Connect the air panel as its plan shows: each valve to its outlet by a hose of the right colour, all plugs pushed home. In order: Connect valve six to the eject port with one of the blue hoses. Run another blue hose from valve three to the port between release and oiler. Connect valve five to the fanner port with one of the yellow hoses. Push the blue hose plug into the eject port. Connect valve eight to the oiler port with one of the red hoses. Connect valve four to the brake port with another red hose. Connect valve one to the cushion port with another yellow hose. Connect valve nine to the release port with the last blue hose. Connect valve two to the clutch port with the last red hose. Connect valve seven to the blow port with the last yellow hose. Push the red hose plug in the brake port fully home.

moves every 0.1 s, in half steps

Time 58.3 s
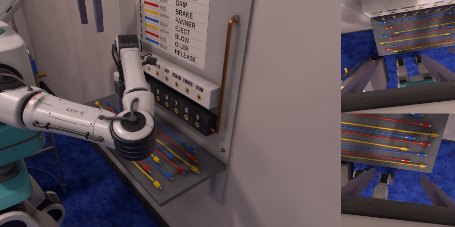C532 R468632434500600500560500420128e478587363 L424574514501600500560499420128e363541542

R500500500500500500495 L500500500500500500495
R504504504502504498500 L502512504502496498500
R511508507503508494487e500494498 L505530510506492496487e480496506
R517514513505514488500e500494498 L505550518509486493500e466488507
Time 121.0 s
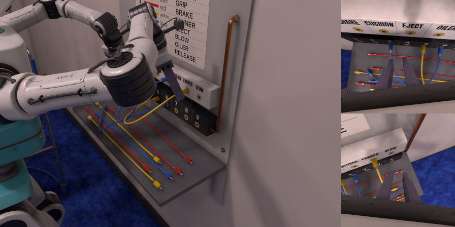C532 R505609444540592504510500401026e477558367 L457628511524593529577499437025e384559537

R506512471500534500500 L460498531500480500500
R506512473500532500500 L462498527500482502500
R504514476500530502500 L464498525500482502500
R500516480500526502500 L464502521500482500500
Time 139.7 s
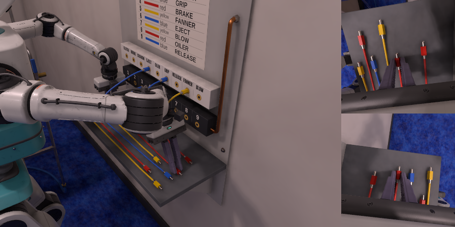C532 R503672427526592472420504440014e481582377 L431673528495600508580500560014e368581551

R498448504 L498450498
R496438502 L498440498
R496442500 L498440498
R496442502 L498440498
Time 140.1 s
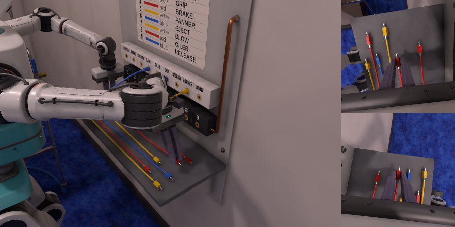C532 R502659428526592472420504440014e481577375 L430661528495600508580499560014e366576552

R496444502 L498444498
R496456500 L498458498
R498472500 L500472498
R498486500 L502486500
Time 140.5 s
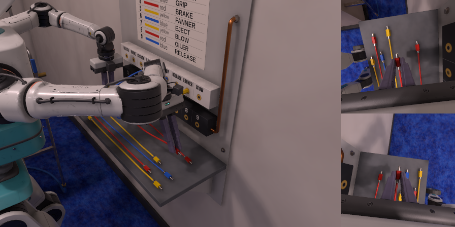C532 R501650428526592472420504440014e481573374 L430651527495600508580500560014e365571552

hold
L500500500
hold
R500500500500498502500 L498500498
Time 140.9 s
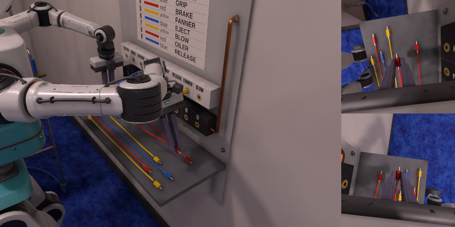C532 R501649428526592471420504440014e481573374 L430651527495600508580500560014e365571552

R489500493498492502500e499494492 L489498489500506500500
R477496484498486502500e497490482 L478496476500516500500
R466494479498476502500 L471496466500524500500
R464494475496470502500 L469494462498530500500
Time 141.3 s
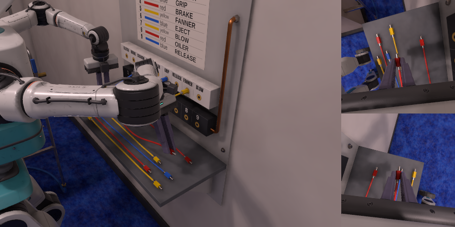C532 R496648425528592474430502429014e480571370 L425650521496600509588499548014e363570553

R470492478496470502500 L475490464498532500500
R477494484498470502500 L484490471500532502500
R481494488502470500500 L488490477500532502500
R483494491504468498500 L490488477498532500500
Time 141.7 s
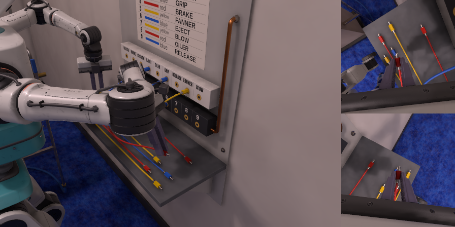C532 R491647422534592482449502414014e478571362 L421648515498600509597500525014e362569553

R487494493506468498500 L494488480498532500500
R490494497510468497500 L497488482500532500500
R494496500510470497500 L501486484500530500500
R496494502510470497500 L505484486500530500500e506486496
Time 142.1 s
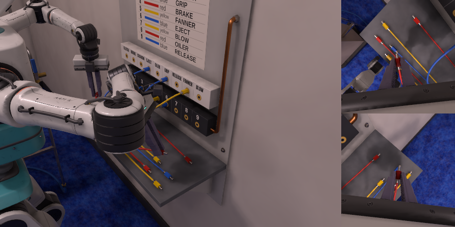C532 R488646421539592497471509405014e474572351 L420645511500600509600500501014e362568553

R498494504510470497500 L507480487500530500500
R498494504510470499500 L509474487500530500500
R498494506512468499500 L511470487500530500500
R498496506512468499500 L513466489500532500500
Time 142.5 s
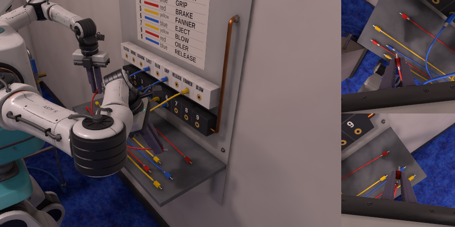C532 R488644422539591514495517402014e467575340 L422639509503600509597499477014e364565552

R497496506512470501500 L513460489500532500500
R497494508512470501500 L515458487500530500500
R497494508514470501500 L515456485500528500500
R497496508514470503500 L519454482500528500500
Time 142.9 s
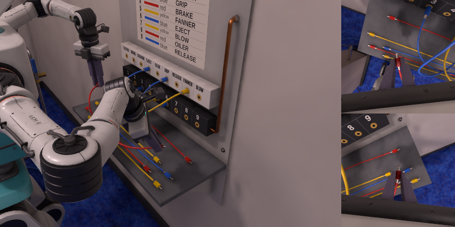C532 R488643424533589532518527405014e458578330 L425629506505600508589499455014e365561550

R497496508514470503500 L522450480500530500500
R497496512514470503500 L528446478500530502500
R501496518514470505500 L540436473500530500500
R506496526513470507500 L550430468500530500500
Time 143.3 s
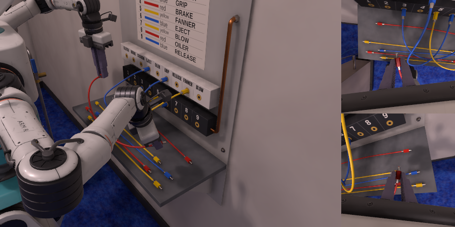C532 R488642427521586547538538415014e452579324 L433616500506600506576500435014e371556545

R509496531513472507500 L557438467500528500500e545468456
R511498535515474507500 L564452469500526500500
R511498541515480509500 L568472470500520498500
R512498547515486509500 L574490470500514498500
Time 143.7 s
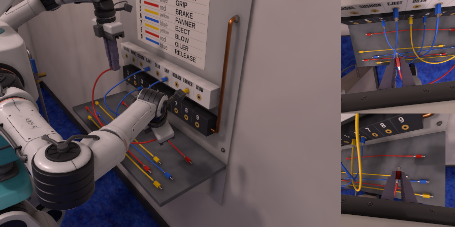C532 R490642436506580559549549428014e456579327 L447607493506600505564500423014e382551534

R515502555513490509500 L582500475500510498500
R519504561513492509500e542488547 L585506481502508498500
R525504564508494505500e543486555 L578514498
R529504562e541486557 L569524514500502498500
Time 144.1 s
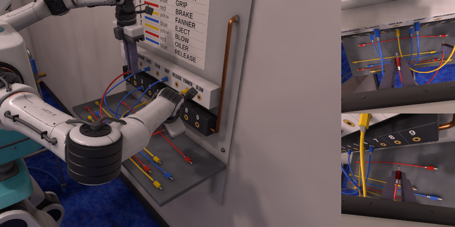C532 R495643450498576565550557435014e465577337 L465608490506600505560500420014e394552521

R537502561 L563536531
R543500557 L557542537
R536502541 L547534534
R528500526 L532520525
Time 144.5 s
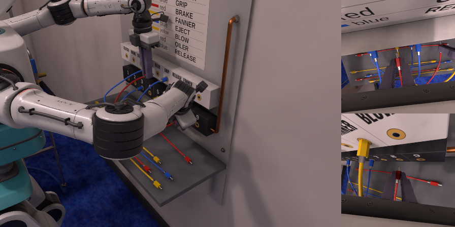C532 R504643460498576565550557435014e473575350 L476616496506600504559500419014e400559513

R515498513 L517508515
hold
L500500502
R500500500
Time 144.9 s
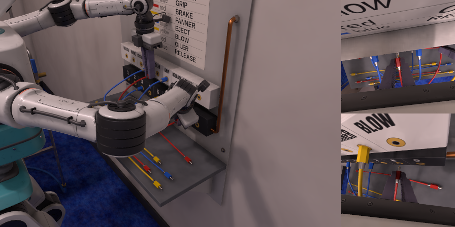C532 R505643461499576565550557435014e474575352 L477616497507600505559500419014e401560511

hold
R502500500 L500500502
R504498502 L504500504
R506496505 L506500505
R506496505 L506502505
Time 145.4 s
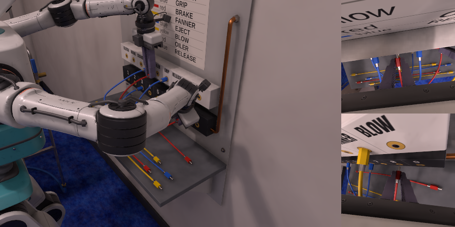C532 R506643462499576565550557435014e475575352 L478616498507600505559500420014e402560510

R504498504 L504502504
R504498504 L504500502
R504498504502500500500 L504500502
R502500504 L504500504
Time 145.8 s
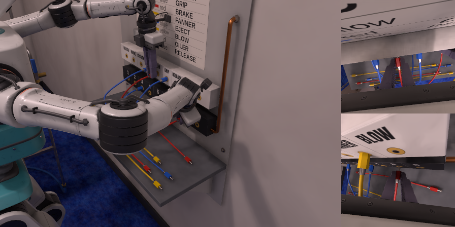C532 R507642463499576565550557435014e475575353 L479617499507600505559500419014e402560509

R504500504 L504500504
L506500503
L504502504
hold
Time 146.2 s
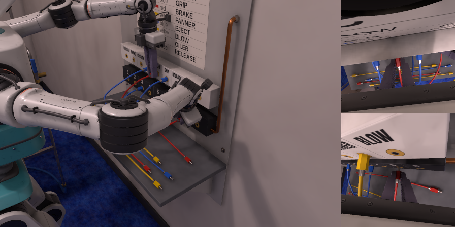C532 R507642463499576566550557435014e475575354 L480616499507600505559500420014e403560508

hold
R504498502 L504502504500500498500
R508500505 L506502505502500498500
R511500507 L511502507
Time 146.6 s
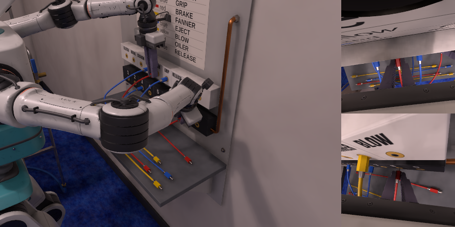C532 R508642464498576565550557435014e475575354 L480616500508600505559500419014e403561508

R513500509502502498500 L513502509502500498500
R513498509 L513502509
R515498511502502498500 L517502513502500496500
R517498513 L519504514
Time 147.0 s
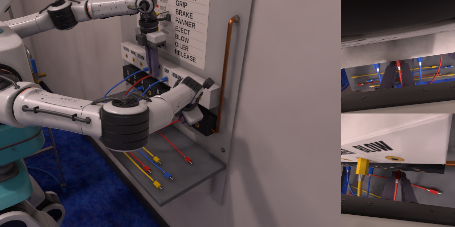C532 R508642464498576565550557435014e476576356 L481616500508600505559500419014e404561505

R521498514504504496500 L521504516
R521498516 L521502514504500496500
R521498516 L521504516
R524498518506504496500 L526504518
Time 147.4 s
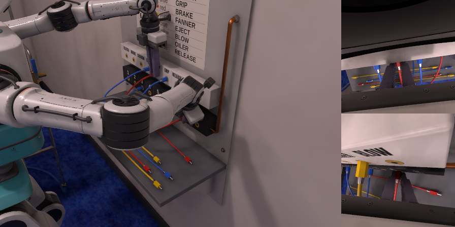C532 R509642465499576565550557434014e477576357 L482616501507600506559500419014e405562502

hold
L526504518503500492500
hold
hold
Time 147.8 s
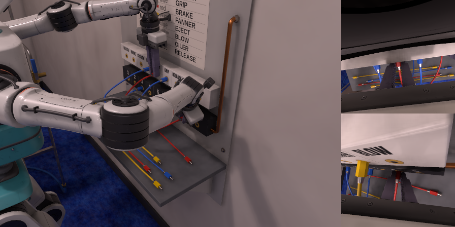C532 R509642465499576565550557435014e476576357 L482616501507600506559500419014e405562501

hold
R519498514504504496500 L519504514502500494500
R513498511504502498500 L515502511
R509498507 L509502507502500496500
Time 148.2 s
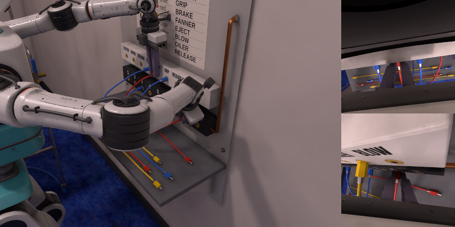C532 R509642465499576565550557435014e476576357 L482616501507600505559500419014e405562503

R504498502502502498500 L504502504
R500498498500500500500 L500502500500500498500
R496498496 L496502498498500500500
R494498495 L494502497
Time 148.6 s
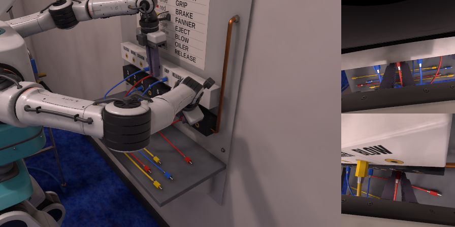C532 R509642465499576566550557435014e476576356 L482616501508600505559499419014e404561507

hold
hold
R496498496500498502514 L496502498500500502514
R498498498 L498502500
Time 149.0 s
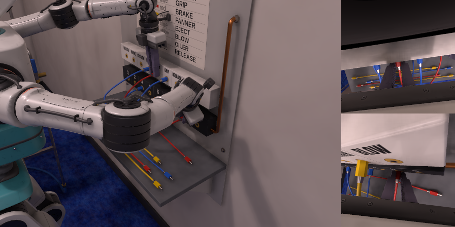C532 R509642465499575566550558435014e476576355 L482616501508600505559499419014e403561507

L500502500
R498496496 L500498500
R499482484 L496478498
R498468470e488484473 L494458495
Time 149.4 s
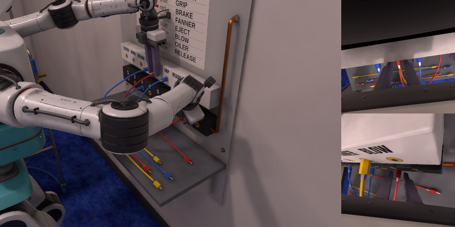C532 R509639462499575566550558435028e475576354 L481613501508600505559500419028e404560505

R495466460498502500500 L489452493
R493476458496502500500 L481456494500496500503
R493492462492508499505 L468470505500488500500
R493502468484514497500 L453480516500482498508
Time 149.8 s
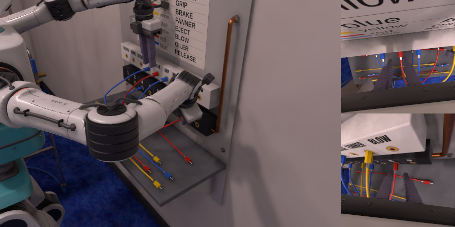C532 R508635453502578562547554430028e471573347 L476605500508599506564500423037e401554509

R494508472478520498500 L438488527502476498500
R494508472476524498507 L433492534502470498504
R496508474476526498500 L439494533502468500500
R500508478480526500500 L446496531500470500504
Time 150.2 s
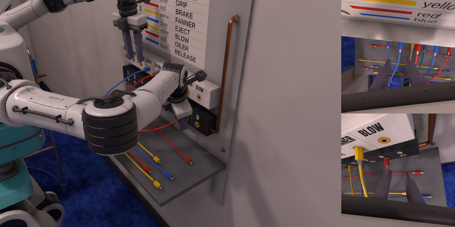C532 R506637448514588546533540414035e471570347 L462603507508599510579499439045e390551526

R502510480482524501500 L454502528500470500500
R505508482484522503504 L458506528500472502504
R503506484486520503500 L462510527500472502500
R503508484486520505500 L466512527500472502505
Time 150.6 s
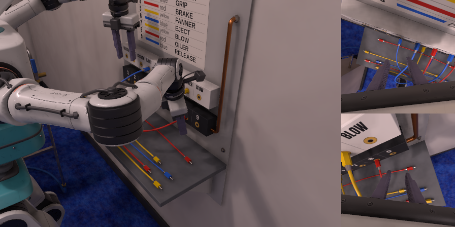C532 R507639444518593533517530406039e473568350 L453605514506599512591499458054e383550534

R501510484487522507500 L466516527500470502500
R501510484487522507505 L466522525500470500504
R501508486487522507500e506484524 L468524525500470500500
R501508486489522507500e506484524 L470526525500470502505e475504518
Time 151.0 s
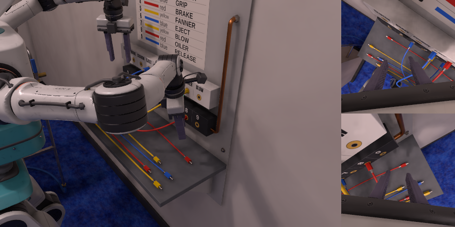C532 R507641440517596520499521402044e475565355 L446610519503599513598500481063e377552540

R503508488489522509500 L472528524500470502500
R501510488491522509504 L474528522502472500504
R499512490493522509500 L476530520500472500500
R499510492493522511500 L478530520500472500504
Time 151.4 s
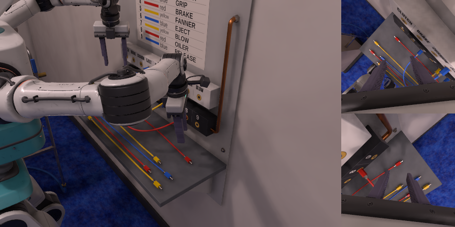C532 R507643438513599511480514403048e476564359 L440616524500599514600500503071e372554544

R499510492495522510500 L480530520500474500500
R500510494497522510504 L483530517500476500505
R500512496499524510500 L485530517502476500500
R502512498499524512500 L487530517502476500504
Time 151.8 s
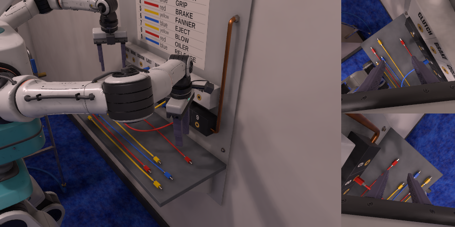C532 R507645437506600508462509408052e477564362 L437623529497599515597499522080e369556547

R502514500501526514500 L489532517500474500500
R502514500501528512503 L490534519500474500505
R502514502501528512500 L491536517500474500500
R500516502503528514500 L491538515500476500503
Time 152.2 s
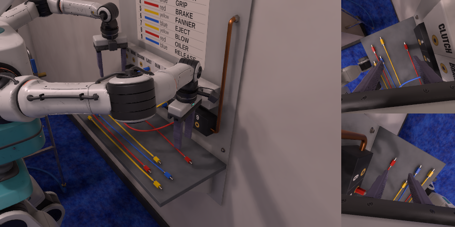C532 R508648437497600508443505418055e478566365 L435631532494599514591499542088e368560548

R502518502503528512500 L493540517500478500500
R504520502503526512500 L495542514500478500500
R504520504503524510500 L497546510500482500500
R504522504503524508506e502504506 L499550510500484500500
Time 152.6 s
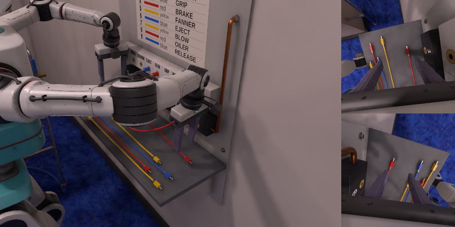C532 R508653437491599512427501432055e479569366 L434641535492599512583500555087e368565550

R504524506502522506500 L503554508500488500500
R503526508502520504500 L504558506500492500505
R505530508504518504500 L506568505500492500500
R505532508504516504497 L508574505
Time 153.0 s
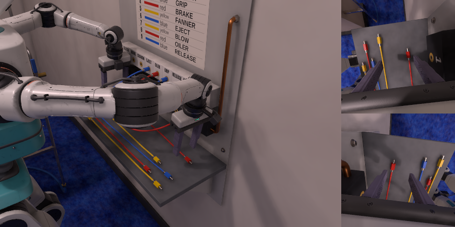C532 R509659439489598516418500443061e479571367 L435655537491599512579500561087e370571549

R504528506504512502500 L508562503500498498500
R502520506502506500500 L506544502500498498500e512516495
R500510502 L502522502
R500502502500502500500
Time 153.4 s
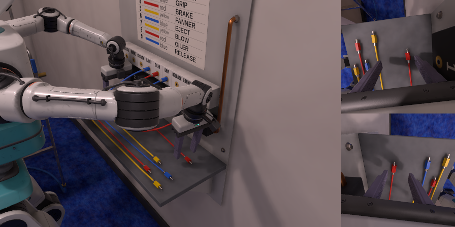C532 R510663440489598517415500447058e480573368 L436663537491599511578500562092e372576548

L500500500
R500500500
L500500500500500500503
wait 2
R498510500 L500510500
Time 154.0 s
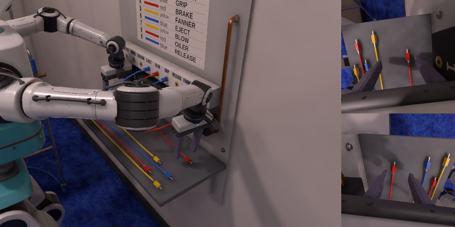C532 R510663440489598517415500448058e480573368 L436663537491599511579500562092e372576549

R498522500 L500522500500500500503
R498526500 L500528500500500500494
R498526500 L500526500
R500526500 L498526500
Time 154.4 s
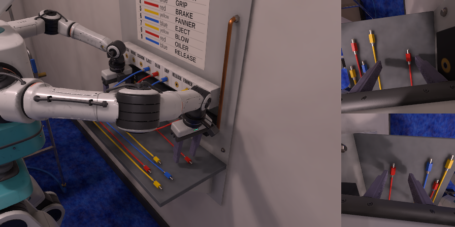C532 R509668440489598517415500448058e480575369 L436668537491599511578500562089e373578548

R500524500 L500524500
R498518500 L502520500
R498512500 L500512500
L500504500
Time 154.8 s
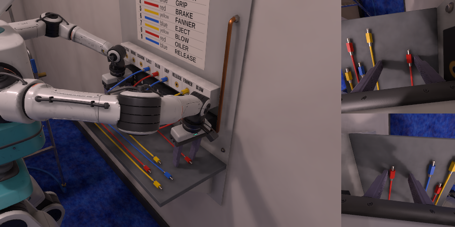C532 R509672440489598517415500448058e480577369 L436673537491599511579500562089e373581548

hold
L500500500
hold
R500500500500500500460 L500500500500500500460
R500500500500500500460 L500500500500500500460
R500500500500500500460 L500500500500500500460
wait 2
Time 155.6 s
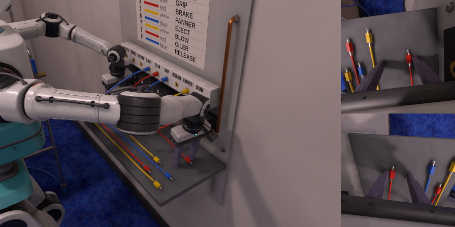C532 R509672440489598517415500448041e480577369 L436673537492599511579500562070e373581548

R500500500500500500460 L500500500500500500460
R500500500500500500480 L500500500500500500460
L500500500500500500460
L500500500500500500461
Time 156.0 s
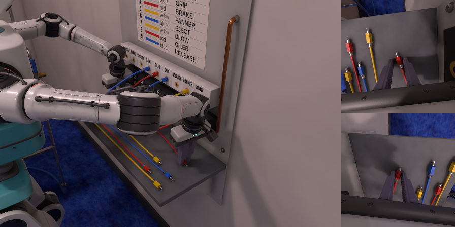C532 R509672440489598517415500448018e480577369 L436673537492599511579500562019e373581548

hold
hold
hold
hold
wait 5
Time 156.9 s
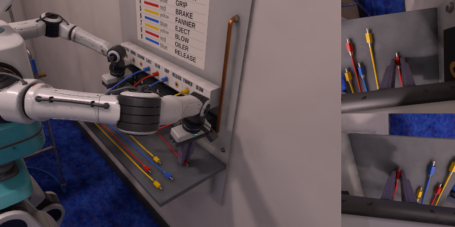C532 R509672440489598517415500448014e480577369 L436673537491599511579500562014e373581548

R500484498 L500480498
R498466498 L498460498
R496458498 L496444496
R496458494500498500500e495478484 L493440489
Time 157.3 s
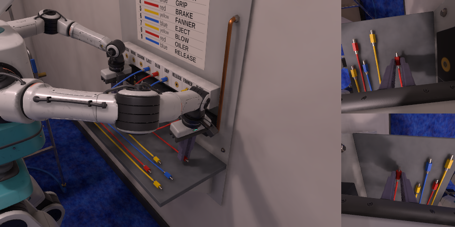C532 R508666440490598517415500448014e480575367 L436665537492599511579499562014e372577549

R499468484500488500500e495482484 L486444471500498502500
R500480476500478502500 L476452452
R502490470500476502500 L471468440500496502500
R501498466500476500500 L469484434500494502500
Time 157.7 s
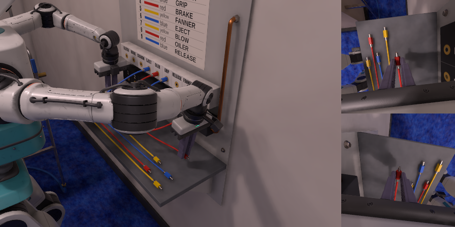C532 R508661435487598516423500437014e479573364 L431655527491599512577499563014e370571550

R501506462500476500500 L470494432500492502500
R501510458500478500500 L470498432498492500500e509488493
R501514460500480500500 L470498430498490500500
R499520462500482500500 L470498430500490500500
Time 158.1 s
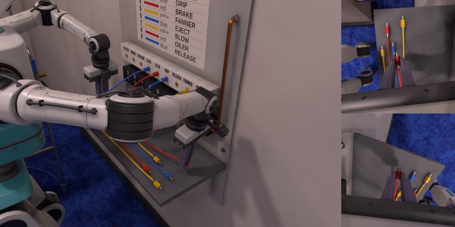C532 R508663426485598514435501424014e477574359 L424654512490599511573499568014e371569548

R499530468500484500500 L470498432500490500500
R500538474498484500500 L471500436498492502500
R501536482498488500500 L476500450498494502500
R501528490500494500514 L483502465498496500500
